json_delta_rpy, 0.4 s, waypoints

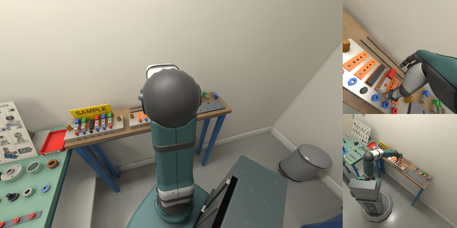R 426 -318 98, -4 -6 -100, 80 -60 0, 54, tips 15 0 124, 16 94 126, 6 44 74. Base. Head -53 44. Camera -10 107 600, 43 -57 -69, -80 -60 0

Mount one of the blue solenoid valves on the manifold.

{"arm": {"position": {"x": -51.3, "y": -150.7, "z": -13.8}, "rotation": {"roll": -0.5, "pitch": 0.6, "yaw": -13.9}, "grip": 0.57, "thumb": {"thumb_x": 0.2, "thumb_y": -0.5, "thumb_z": 0.0}, "index": {"index_x": 0.0, "index_y": -0.2, "index_z": 0.0}, "middle": {"middle_x": 0.0, "middle_y": 0.1, "middle_z": -0.1}}}
